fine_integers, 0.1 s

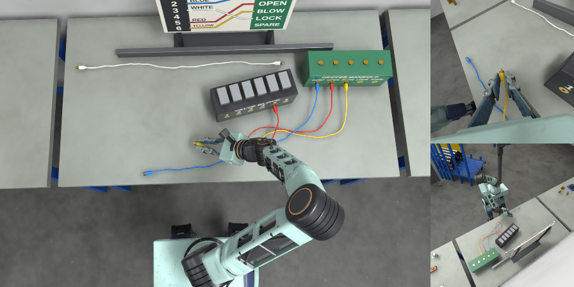R 414 7 93, 25 69 -69, 94 -34 0, 14. Base. Camera 153 -28 1352, 20 -1 -98, -3 -100 0
41393,724,9343,-20688,-14529,-8946,1362,0,0,0

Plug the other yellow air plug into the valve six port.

43147,-4687,9985,-22060,-12982,-9581,34,13,2,3
